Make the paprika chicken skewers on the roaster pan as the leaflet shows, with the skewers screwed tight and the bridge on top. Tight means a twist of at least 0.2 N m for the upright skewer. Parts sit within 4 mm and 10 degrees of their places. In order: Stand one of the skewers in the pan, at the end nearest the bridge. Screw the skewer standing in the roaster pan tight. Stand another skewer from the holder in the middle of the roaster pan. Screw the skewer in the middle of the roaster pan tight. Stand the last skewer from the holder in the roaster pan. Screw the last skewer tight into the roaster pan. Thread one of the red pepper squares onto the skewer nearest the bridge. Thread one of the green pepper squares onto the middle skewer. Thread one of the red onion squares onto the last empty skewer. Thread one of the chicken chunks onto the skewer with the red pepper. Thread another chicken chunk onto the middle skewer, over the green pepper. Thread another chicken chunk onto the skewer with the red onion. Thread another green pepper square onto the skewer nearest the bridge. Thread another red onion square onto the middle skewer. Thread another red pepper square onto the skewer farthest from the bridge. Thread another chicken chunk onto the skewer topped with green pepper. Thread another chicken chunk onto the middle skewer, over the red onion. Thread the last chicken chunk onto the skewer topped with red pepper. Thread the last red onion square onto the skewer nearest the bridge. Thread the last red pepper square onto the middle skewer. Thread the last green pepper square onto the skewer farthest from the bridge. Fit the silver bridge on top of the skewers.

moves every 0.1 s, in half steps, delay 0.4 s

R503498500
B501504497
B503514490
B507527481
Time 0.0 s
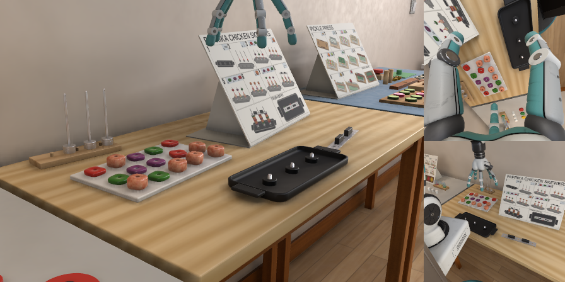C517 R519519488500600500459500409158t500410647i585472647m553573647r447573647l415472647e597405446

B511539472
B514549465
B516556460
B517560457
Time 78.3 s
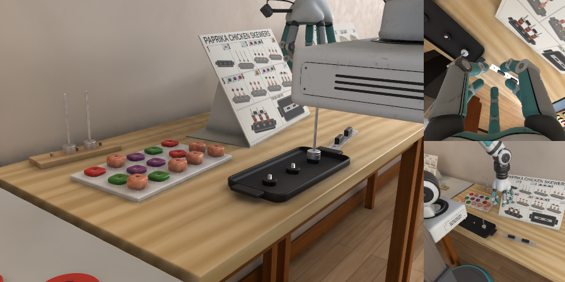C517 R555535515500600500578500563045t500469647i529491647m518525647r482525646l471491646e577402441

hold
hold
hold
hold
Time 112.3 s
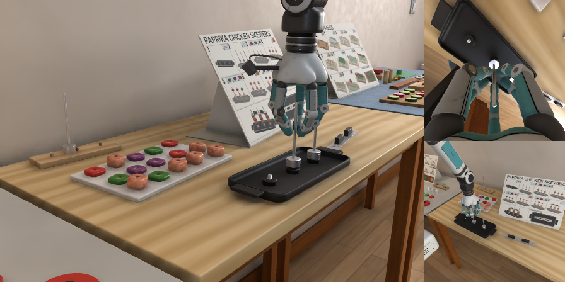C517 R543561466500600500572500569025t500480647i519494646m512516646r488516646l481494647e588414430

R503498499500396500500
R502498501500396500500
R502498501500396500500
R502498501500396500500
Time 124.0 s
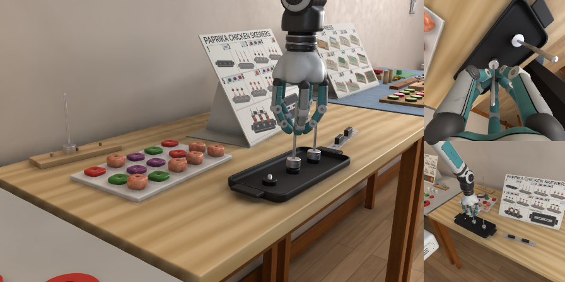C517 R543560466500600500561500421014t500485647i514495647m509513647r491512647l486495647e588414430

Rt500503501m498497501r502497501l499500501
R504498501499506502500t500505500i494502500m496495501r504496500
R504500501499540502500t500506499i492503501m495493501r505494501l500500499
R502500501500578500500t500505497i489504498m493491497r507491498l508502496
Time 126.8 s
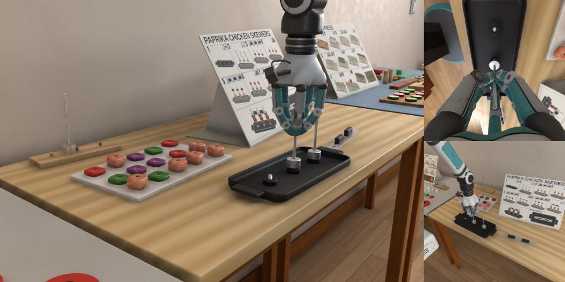C517 R542562466500600500518500598000t500493645i507498646m505506647r497508647l493499645e588414430

R506494500500604500500t502524482m476477473r512471475
R506494500500606500500t502524482i473514475l532503474
R506494500500606500500t502524481l532504474
R504494499500598500500t502524481
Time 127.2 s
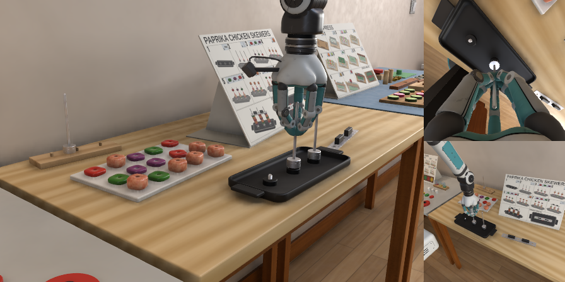C517 R542562466500600500587500549000t500493646i507499646m504506647r495507647l492498645e588415430

R504494499500560500500t502525481i475504480m488471474r523477473l529513475
R504496499500522500500t500524483i474500478m492472476
R504496499r526480474
Rl529515474
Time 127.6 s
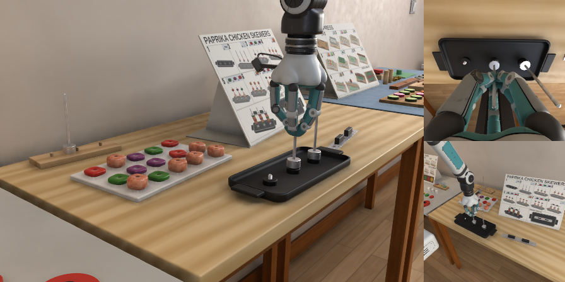C517 R543561466500600500597500474003t500492646i504507642m494508644r490501645l493494645e588414430

Rt500517489i482500487m496481486r520485483l521511484
Rt500506496i497498498m504493497r512497495l507506495
Rt500498500i506495503m507504502r502503500l498503500
R502496501t500495500i508491503m509507503r505508500l495502500
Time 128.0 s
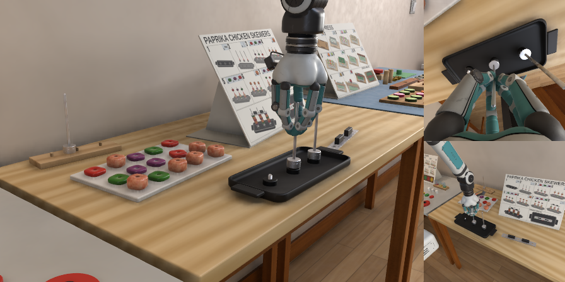C517 R543561466500600500590500457005t500491647i504506643m494508644r487501646l492493646e588414430

Rt500493499i510493501m513506502r503509499l493501499
Rt500492499i511492501m510508501r501509498l492500499
Rt500494500i508495501m507505501r499507500
Rm505503501r499505500
hold
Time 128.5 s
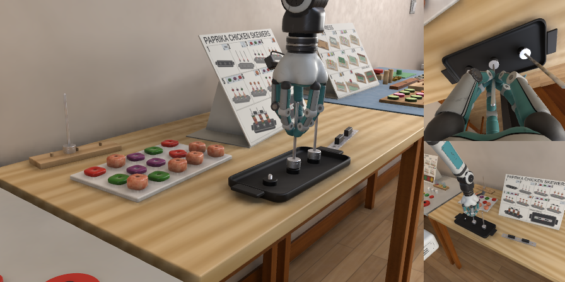C517 R543561466500600500590500457009t500488647i509502645m500510645r486507648l488494647e588414430

hold
R503496499500494500500
R503496499500458500500
R504498499500418500500
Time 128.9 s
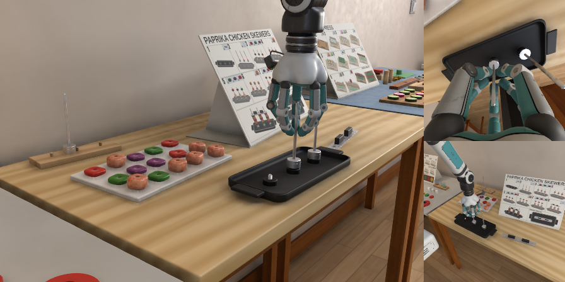C517 R543561466500600500590500457023t500480647i519494646m510517646r488515647l481494646e588414430

R504498501500398500500
R502498501500396500500
R502498501500396500500
R502498501500396500500
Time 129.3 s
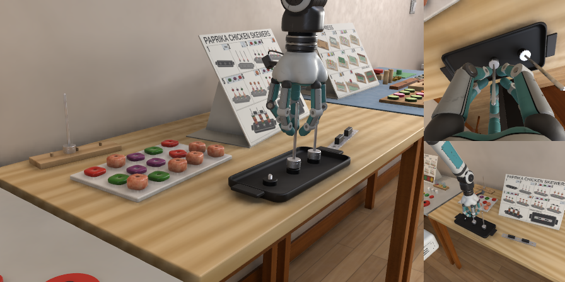C517 R543561466500600500597500477024t500480647i519494647m512517647r488516646l481494646e588414429

R502498501500396500500
R502498501500396500500
R504498499500396500500
R504498499499396502500
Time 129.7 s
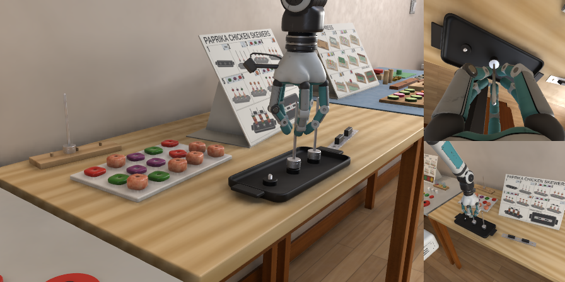C517 R543561466500600500590500543024t500480647i519494647m512517647r488516646l480494646e588414430

R502498501499396502500
R502498501500396500500
R503498499501396498500
R503498499500396500500
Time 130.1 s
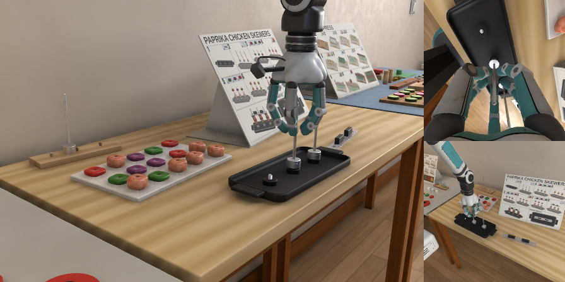C517 R543560466500600500534500594024t500480647i520494647m512517647r488516646l480494646e588414429

R502498501500394500500
R504498501500394500500
R502498501500396500500
R502498501500396500500
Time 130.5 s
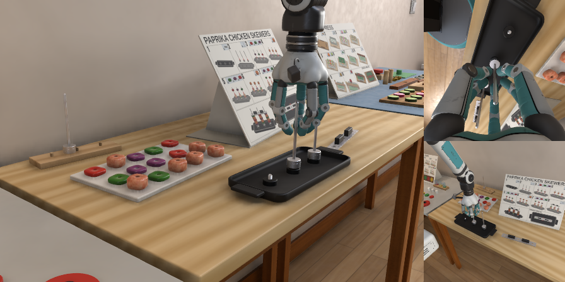C517 R543560466500600500458500591024t500480647i520494647m512517647r488516646l480494646e588414430

R503498499502396501500
R503498499502396501500
R503498499500396500500
R502498501500396500500
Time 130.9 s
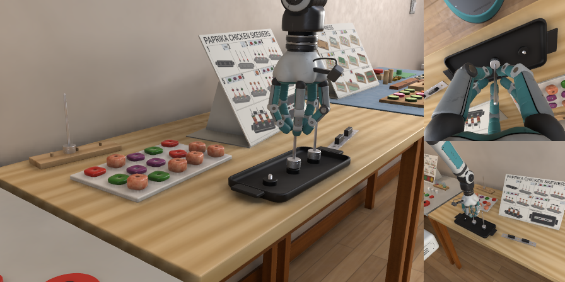C517 R543560466500600500403500526024t500480647i520494647m512517647r488516646l480494646e588414430

R504498501500396500500
R504498501500396500500
R502498501500396500500
R503498499500396500500
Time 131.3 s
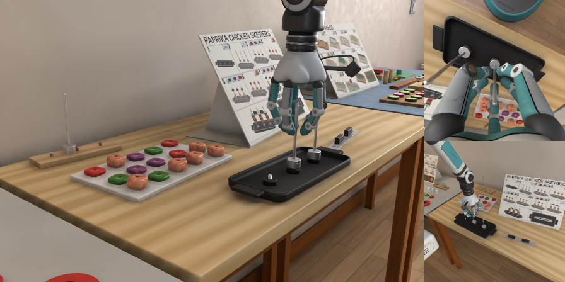C517 R543560466500600500409500460024t500480647i520494647m512517647r488516646l480494646e588414429

R503500499500396500500
R502500501502396501500
R502498501502396501500
R503498499500406500500t500503500i498501500m499498500r501499500l501501500
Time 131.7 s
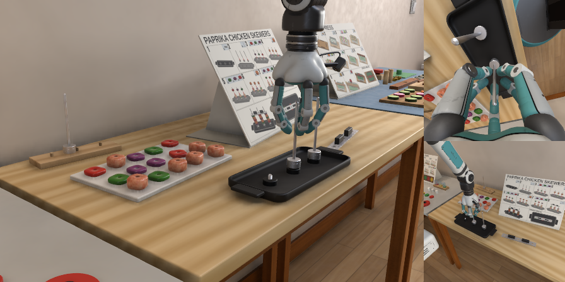C517 R543560466500600500463500407024t500480647i520494647m512517647r488516646l480494646e588414430

R504498499500442500500t500505500i495502500m497495500r503496500l505502500
Rt500505500i491503500r505493500l508503500
Rt500506500i495501500m497495500r503496500l507502500
R502500501t500505500i494502500m497495500r503496500
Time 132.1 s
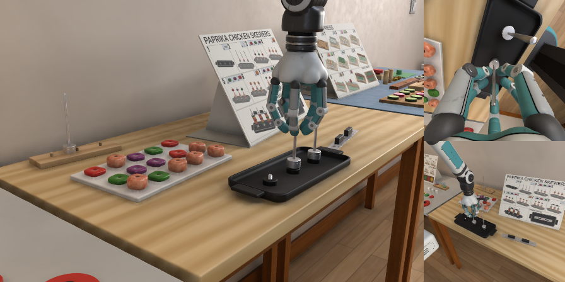C517 R543560466500600500539500408024t500480647i520494647m512517647r488516646l480494646e588414429

Rt500501499i497501499m499498499r501499499l501500499
Rt500506497i490503495m494492495r506492496l508503496
Rt500502500i498501499m498498499r501498500l502500500
Rt500502499i496501498m498497498r501498499l502501499
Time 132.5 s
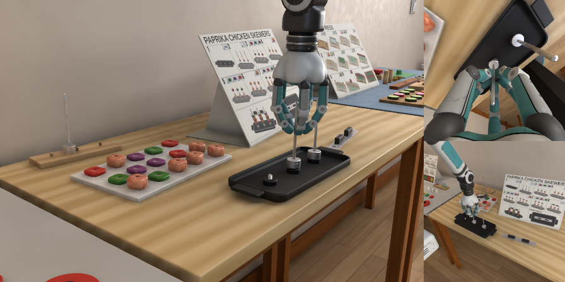C517 R543560466500600500561500421014t500485647i513496647m509512647r492512647l486496647e588414429

Rt500506496i489503493m494491494r506493494l509502494
Rt500512492i482506488m489485488r510487488l516505489
Rt500501501i499500501m500500501r500502501l499499501
R504498501500510500500t500499501i500501500m501500501r501499500l501500500
